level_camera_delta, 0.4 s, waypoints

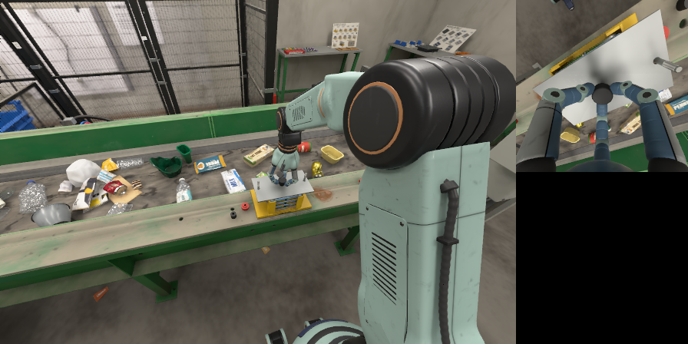R 93 518 470, 0 100 0, -69 0 73, 25, tips 0 -21 146, 18 11 146, -17 10 145. Base. Camera 639, 0 71 70, 100 0 0

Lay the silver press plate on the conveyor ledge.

R500486500500500500485t500526485i469481477m529484479 B500500500
